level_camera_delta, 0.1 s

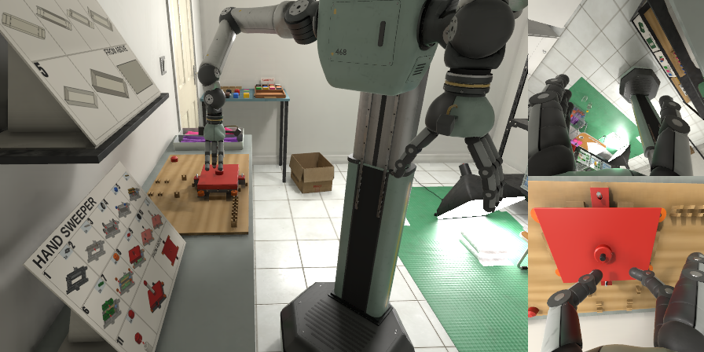R -183 480 1199, -5 100 -7, 11 -6 -99, 39, tips 0 -29 145, 23 99 133, 0 27 146, -23 98 134. L 297 242 516, 0 100 0, -72 0 69, 126, tips 0 76 145, 23 -74 147, 0 -74 147, -23 -74 147. Base. Camera 1400, 0 41 91, 100 0 0

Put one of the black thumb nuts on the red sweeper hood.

R461506458499484501501t500500500i500504496m500499500r500505495 L499500499500500500500 B500500500
